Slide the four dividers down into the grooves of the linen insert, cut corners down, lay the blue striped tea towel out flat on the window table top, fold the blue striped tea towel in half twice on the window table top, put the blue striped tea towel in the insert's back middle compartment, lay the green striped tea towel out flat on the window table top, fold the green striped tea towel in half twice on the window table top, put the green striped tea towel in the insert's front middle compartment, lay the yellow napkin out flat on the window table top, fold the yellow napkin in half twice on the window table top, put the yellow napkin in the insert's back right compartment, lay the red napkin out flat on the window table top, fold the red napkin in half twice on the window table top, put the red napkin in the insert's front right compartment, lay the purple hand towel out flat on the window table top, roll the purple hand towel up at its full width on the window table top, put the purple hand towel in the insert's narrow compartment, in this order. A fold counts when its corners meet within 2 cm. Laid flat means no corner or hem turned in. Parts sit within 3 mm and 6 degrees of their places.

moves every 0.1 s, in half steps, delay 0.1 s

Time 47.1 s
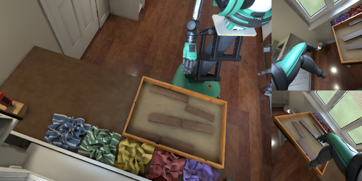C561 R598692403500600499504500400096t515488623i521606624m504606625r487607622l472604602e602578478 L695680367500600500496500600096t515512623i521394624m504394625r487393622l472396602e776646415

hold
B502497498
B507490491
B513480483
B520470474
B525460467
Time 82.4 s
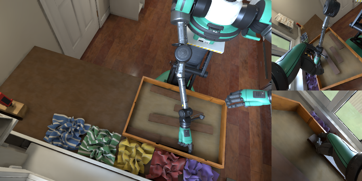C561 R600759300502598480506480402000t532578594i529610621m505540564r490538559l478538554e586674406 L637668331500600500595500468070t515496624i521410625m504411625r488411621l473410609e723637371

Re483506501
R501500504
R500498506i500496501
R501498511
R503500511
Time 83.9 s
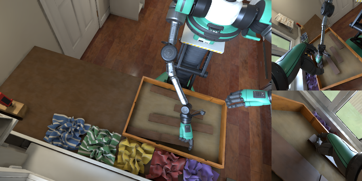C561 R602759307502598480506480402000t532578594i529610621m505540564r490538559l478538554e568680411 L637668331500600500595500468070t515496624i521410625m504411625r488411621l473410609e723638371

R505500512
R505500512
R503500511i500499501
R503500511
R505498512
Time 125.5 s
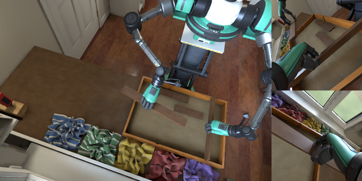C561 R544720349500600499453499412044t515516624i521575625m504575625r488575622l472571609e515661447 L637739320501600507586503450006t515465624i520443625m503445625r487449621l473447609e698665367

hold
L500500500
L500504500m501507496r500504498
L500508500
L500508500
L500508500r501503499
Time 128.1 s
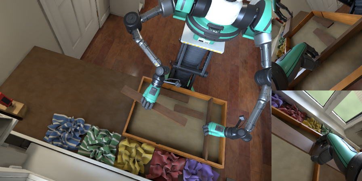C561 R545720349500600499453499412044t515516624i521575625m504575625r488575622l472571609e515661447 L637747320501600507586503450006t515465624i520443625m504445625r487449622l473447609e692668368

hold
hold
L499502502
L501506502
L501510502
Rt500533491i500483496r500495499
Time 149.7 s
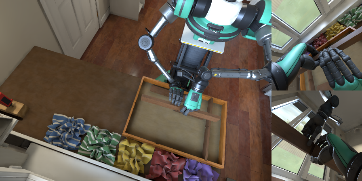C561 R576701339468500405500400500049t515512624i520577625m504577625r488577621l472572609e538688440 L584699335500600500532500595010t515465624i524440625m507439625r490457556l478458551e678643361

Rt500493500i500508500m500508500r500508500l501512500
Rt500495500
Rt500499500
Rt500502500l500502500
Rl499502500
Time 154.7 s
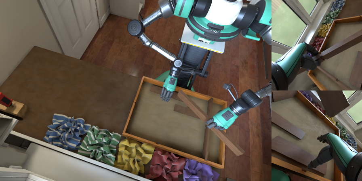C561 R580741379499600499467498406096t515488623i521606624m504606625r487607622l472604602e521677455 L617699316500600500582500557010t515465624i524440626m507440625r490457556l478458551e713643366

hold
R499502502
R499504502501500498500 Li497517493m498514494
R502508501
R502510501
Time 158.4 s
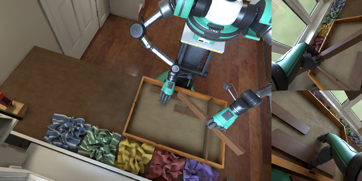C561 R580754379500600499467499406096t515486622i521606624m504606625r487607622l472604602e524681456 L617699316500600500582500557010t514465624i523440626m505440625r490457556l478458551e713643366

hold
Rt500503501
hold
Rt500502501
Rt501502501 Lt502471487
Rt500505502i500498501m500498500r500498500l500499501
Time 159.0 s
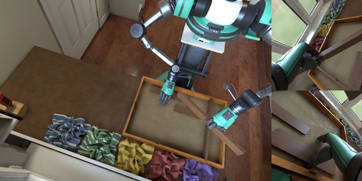C561 R580754379499600499467499406096t515488623i521606624m504606625r487607622l472604602e524681456 L617699316500600500582500557010t514465624i523440626m505440625r490457556l478458551e713643366

Rt499502501i500493501m500492500r500492500l500495503
Ri500489501m500488500r500489500l500492504
Ri500487500m500488500r500489500l500492504
Ri500489500m500488500r500489500l500492503
Ri500488500m500488500r500489500l500493503
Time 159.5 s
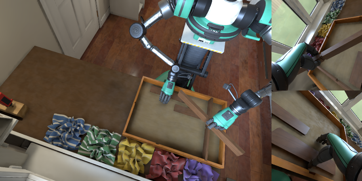C561 R580754379499600499467499406088t515490624i521591625m504595625r488594622l472596607e524681456 L617699316500600500582500557010t514465624i523440625m505440625r490457556l478458551e713643366

Ri500488500m500488500r500489500l500491502
Ri500488500m500488500r500488500l500488501
Ri500488500m500488500r500488500l500488500
Ri500489500m500488500r500488500l500489500
Ri500495500m500488500r500494500l500490500
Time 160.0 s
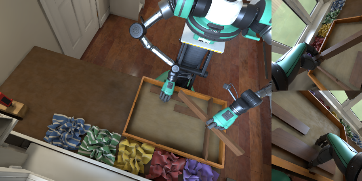C561 R580754379499600499467498406072t515490624i521574626m504581625r488577622l472580609e524681456 L617699316500600500582500557010t514465624i523440625m505440625r490457556l478458551e713643366

Rt500505501m501500500r500496500l500494500
Rt500517503i500494499m500499500r500497500l500496500
Rt501529503i500488497m500497499
Rt502536500i500483495m500493498
Rt502532498m500493498r500498500l500499500
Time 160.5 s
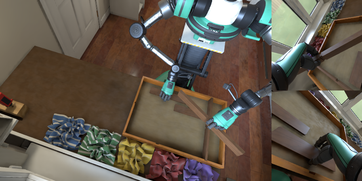C561 R580754379500600499467499406052t514501626i521564625m504573625r488568622l472570609e524681456 L617699316500600500582500557010t514465624i523440625m505440625r490457556l478458551e713643366

Ri499487495l500498500
Ri499484494r500494498
Rt503528497i499483494
hold
Rm500498500r501497499l500499500
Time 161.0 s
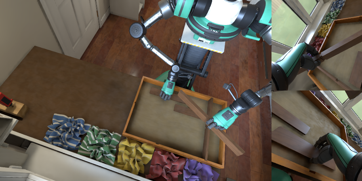C561 R580754380500600500467500406045t514505626i521564625m504567623r487565621l472567609e524681456 L617699316500600500582500557010t514465624i523440625m505440625r490457556l478458551e713643366

R499500498
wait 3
Rt502529497i500482494m500497499r500498500l500499500
hold
Li498518492
hold
hold
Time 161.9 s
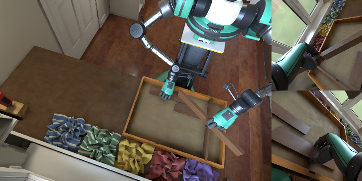C561 R580754379500600499467499406045t515506626i522564625m504566624r488565621l472566609e524681456 L617699316500600500582500557010t514465624i524440625m505440625r490457556l478458551e713643366

R499490498
R499480498
R498466499i498481494m500496499r500496499l500499500
R496458499
R494452498t501529496i499479492
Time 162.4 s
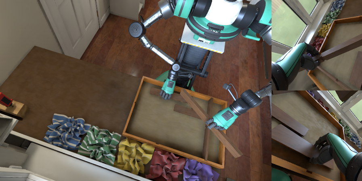C561 R580749379500600499467499406044t515507626i521565626m504567624r488564621l472565609e524680456 L617699316500600500582500557010t513465624i524441625m505439625r490457556l478458551e713643366

R492454500
R492454500
R492456500 Lt505470487
R494464498t500499501i500518506m500504502r500505501l500505500
R500500500i501519507
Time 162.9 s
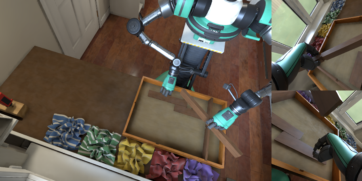C561 R578738379500600499467499406006t516534622i521546618m504563623r488562621l472565609e520676457 L617699316500600500582500557010t513465624i524441625m505439625r490457556l478458551e713643366

Ri500517505m500503502
Ri500506501
hold
hold
R501506498t500499500m500501500
R501514496500498500500t500494500i500506500m500506500r500506500l500506500
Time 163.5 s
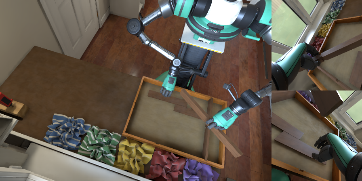C561 R578739379500600499467499406025t515527625i521567625m504567625r488567622l472570609e520676457 L617699316500600500582500557010t513465624i524441625m505439625r490457556l478458551e713643366

R500522494500496500500t500488500i500512500m500512500r500511500l500511500 Lt506470487
R500526492500494500500t500484500i500516500m500515500r500512500l500515500
R500530494t500485500i500514500m500514500r500513500l501511500
R499530498r500511500
R500530500500498500500
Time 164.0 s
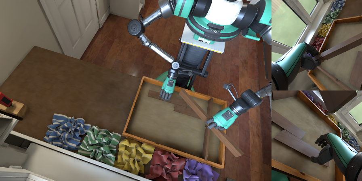C561 R578746377500600499470499405061t515509625i521585625m504585625r488583622l472586610e522678457 L617699316500600500582500557010t514465624i524441625m505440625r490457556l478458551e713643366

R500530500l500503499
R500524500
R500516500
R500508500
hold
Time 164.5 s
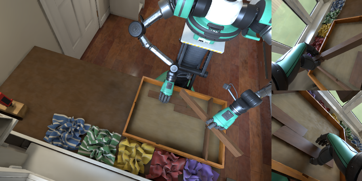C561 R578751377500600499471499404066t515506625i521587625m504587625r488588622l473590609e523680457 L617699316500600500582500557010t514465624i524441625m505440625r490457556l478458551e713643366

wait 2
R500502500
R500506500 Lt506470486i496518492m501515493
R500506500
R499506502
R499506502 Lt506470486m498513494
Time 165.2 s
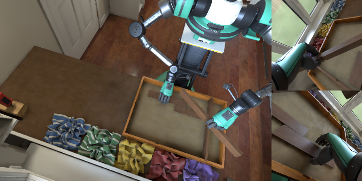C561 R578753377500600499471499404066t515506625i521587625m504587625r488588622l473590609e524680457 L617699316500600500582500557010t514465624i524441625m508440625r490457556l478458551e713643366

R499508502
R500508500
R500506500
R500500500
hold
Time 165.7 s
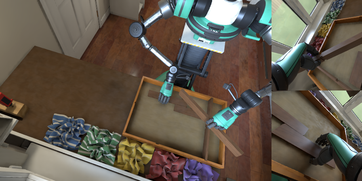C561 R578754377499600499471499404066t515506624i521587625m504587625r488588622l473590609e524681457 L617699316500600500582500557010t515465624i524441625m507440625r490457556l478458551e713642366

Rm500501500
hold
Rm501502500
hold
Rt500502500i500497500m500498500r500498500l500496501
Rt500507500i500492500m500492500r500493500l500490501
Rt500512500i500488500m500488500r500488500l500487500
R500502500t500511500i500488500m500488500r500488500l500490500
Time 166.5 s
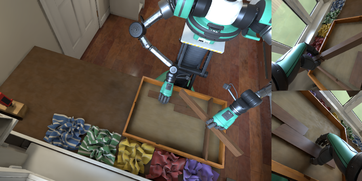C561 R578754377500600499471499404062t515507625i521583625m504585625r488585622l473585610e524681457 L617699316500600500582500557010t515465624i524441625m507440625r490457556l478458551e713643366

Rt500511500i500493500m500489500r500489500l500497500
Rt500506500i500503500m500495500r500495500l500496500
Rt501504500i500497500m500500499l500496500
Rt501518497i499490498m500498499r500497499
Rt502530493i499484496m500494498r500496499 Lt507470486m499514493
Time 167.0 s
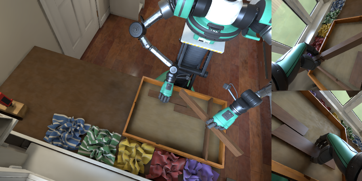C561 R578754377500600499471499404048t515512625i521575626m504574625r488573622l473572609e524681457 L617699316500600500582500557010t515465624i524441625m507440625r490457556l478458551e713643366

Rt503534492i499484496m500492498r500495499
Rt503535491i500481496m500489498l500498500
Rl500496500
Rm500489497
hold
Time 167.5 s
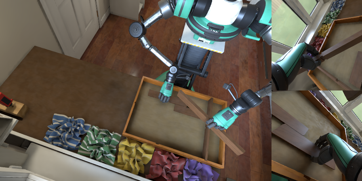C561 R578754377500600499471499404044t515514624i521573626m504573625r488572622l473569609e524681457 L617699316500600500582500557010t516465624i524441625m507440625r490457556l478458551e713643366

hold
hold
Rt502534491
hold
Rt501533492
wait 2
R499504502t501532492i499483496m501490497
R499506502
R499508502t501531492
hold
Rt501532492
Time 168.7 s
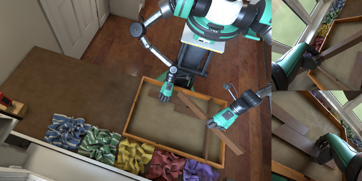C561 R578754377500600499471499404044t515514624i521573625m504573625r488572622l473568609e524681457 L617699316500600500582500557010t516465624i524441625m507440625r490457556l478458551e713642366

Rt501533492i500482496m500490497
R499510502
hold
R499510502500500500500 Lt505469486m499512494
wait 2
R500502500
R499502502
R499500502
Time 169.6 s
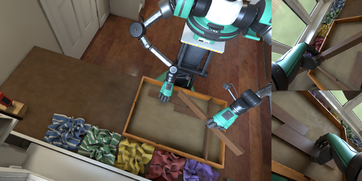C561 R578754377500600499471499404044t515514624i521573626m504573625r488572622l473568609e524681457 L617699316500600500582500557010t516465624i524441625m507440625r490457556l478458551e713643366

R499494502
R499490502t500532492
R500486500
R501486502
R501488502t501531493i499483496
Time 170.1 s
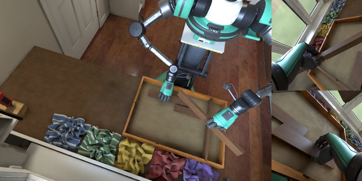C561 R578752377500600499471499404044t513514624i522573626m504574626r488571621l473568609e523680458 L617699316500600500582500557010t516465624i524441625m507440625r490457556l478458551e713643366

R501490502
R499492502
R500494500
Rt503530493
R502498501
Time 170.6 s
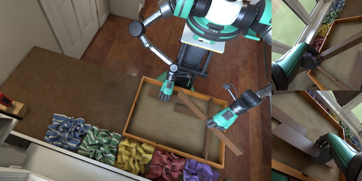C561 R578750377500600499471499404044t513514624i521573626m504574626r488570621l473568609e523680458 L617699316500600500582500557010t516465624i524441625m507440625r490457556l478458551e713643366

hold
hold
R499492502
R499482502
R498470501
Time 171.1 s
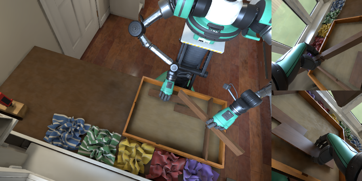C561 R578749377500600499471499404044t514514624i521573626m504574626r488570621l473568609e523680458 L617699316500600500582500557010t516465624i524441625m507440625r490457556l478458551e713643366

R496464501
R489460503502502501500
R478460504502504499500
R468468503502506499500
R455478504504510499500
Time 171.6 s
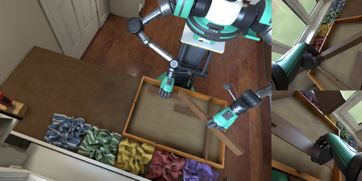C561 R574740378500600500469500405044t514514624i521573626m504574626r488570621l473568609e520676459 L617699316500600500582500557010t516465624i524441625m507440625r490457556l478458551e713643366

R453486505504510499500
R451488505505510497500
R451488505505510497500e482468513
R451486505504510499500
R457488504504508499500
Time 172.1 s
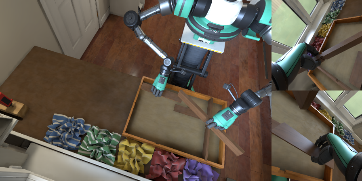C561 R562737379502600504460504408044t514514624i521573626m504574626r488570621l473568609e516669463 L617699316500600500582500557010t516465624i524441625m507440625r490457556l478458551e713643366

R465490505504508499500
R474492503
R482494503500504500500t503531493m500489496
R491496502500502500500
hold
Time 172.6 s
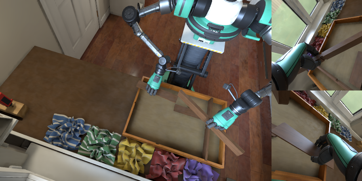C561 R555735380502600506456506411044t514514624i521573626m504573625r488570621l473568609e513664466 L617699316500600500582500557010t516465624i524441625m507440625r490457556l478458551e713643366

hold
hold
R494498498502504499500 L499500502500504500500
R487496496503508497500 L497502503500506500500
R479494494506512493500 L495502505500510500500
R473492492509514492500 L492502506500514500500i496517493m498512495
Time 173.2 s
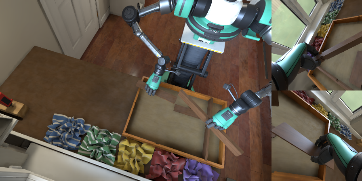C561 R553734380504600507453508412044t515514624i521573626m504573625r488570621l473568609e513664466 L617700316500600500584500554010t515465624i524441625m507440625r490457556l478458551e713643366

R469490491511516491500 L491504508500518500500
R465490490513520489500 L491506508502518501500
R463490492513522489500 L491508508502520501500
R461488491513520489500 L491506508499520502500
R463490492513520489500 L489506509499520502500
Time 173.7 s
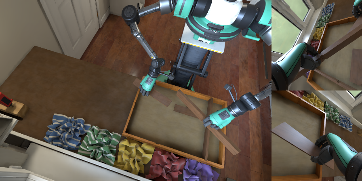C561 R545732378515597516440522423044t515514624i521573626m504573625r488569621l473568609e513663464 L614702318500600500592500540010t516465624i522440625m506441625r490457556l478458551e711644366

R463490490512520489500 L489506509500518500500
R467492491512520489500 L487506511502518501500t503469486
R467490491512520487500 L485506510502518501500
R471490492512520487500 L485508510500518500500
R473492492510520486500 L485508510500518500500
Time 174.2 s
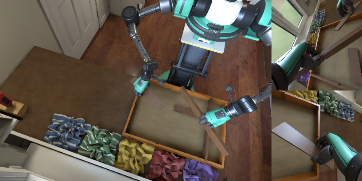C561 R536730376530593523431538438044t515514624i521573626m504573625r488569621l473568609e513662461 L611704320499600500597500524010t516465624i521440625m506441625r490457556l478458551e708647365

R475492493511518484500 L484508512500518500500
R474492495511518484500 L482508512500516500500
R475492493509518484500 L480508511500516500500
R477494492509518484500 L480508513500514500500t502469486e480502496
R481494493509518482500 L480508513500514500500e480502496
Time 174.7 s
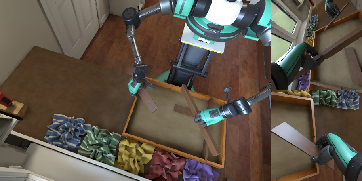C561 R530728373548584525428554456044t515514624i521573626m504573625r488569621l473568609e513662458 L606707323500600500600500508010t515465624i521440625m506441625r490457556l478458551e703649364

R483494493509518482500 L478508512499514502500e478504496
R483496493509518482500 L480510513500514500500
R484496489507518481500 L477510514500514500500
R486496492507516481500 L477510514500514500500
R487498494507516481500 L475510514500514500500
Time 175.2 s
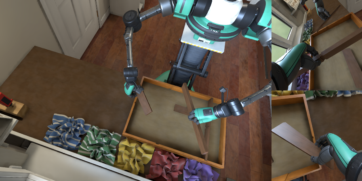C561 R527727371564574522433568471044t515514624i521573626m504573625r488569621l473568609e515663454 L600709326500600500600500496010t515465624i521440625m506441625r490457556l478458551e698651363

R487498494507518481500 L476508512500512500500
R489498495505518481500 L476510512500512500500
R489496495505516481500t501531493i499482495m500489496r500499500 L474510511500512500500
R488498497505516481500 L473508513500510500500
R491498495504518480500 L473508513500510500500
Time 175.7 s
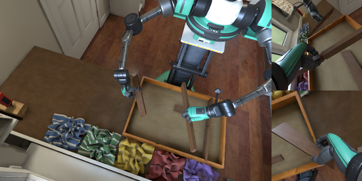C561 R524726370579560516442580484044t515514624i521573626m504573625r488569621l473568609e516665450 L594712329500600500599500485010t515465624i521440625m506441625r490457556l478458551e691653363

R493498496504518480500 L473510513500510500500
R493498496504516480500t501533492 L473510515499510502500t502469486i499517493
R493498496502516480500 L473510515499508502500
R494498498502518480500 L473510515500506500500
R494500500502518480500 L471510515500506500500
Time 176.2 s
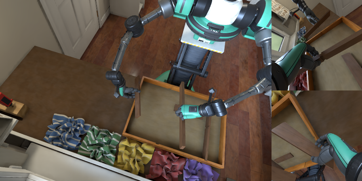C561 R523725368590544504456590495044t514514624i521573626m504573625r487570621l473568609e518667448 L587715333499600500597501477010t514465624i522440625m506440625r490457556l478458551e684656363

R496500499500516479500 L471510515500506500500
R498502499500516479500 L471510515500506500500t503470486m500514493e468500503
R501500498500516479500 L471510513500504500500e468498503
R500500500498518479500 L469508514500504500500e470502504
R500500500498518479500e500506506 L470510517500504500500e469506506
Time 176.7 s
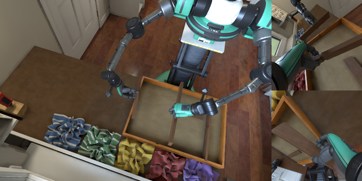C561 R522724366596524488476597500044t514514624i521573626m504573625r487570621l473568609e519670448 L578719337500600500596500472010t513465624i523441625m507439625r490457556l478458551e674657365

R500500500498516479500e500506506 L470510517500504500500e471506506
R501498498497516481500 L471508515
R502504501497516481500 L473510515500504500500
R502500501499516483500 L476508512
R502500501498512485500 L481506509
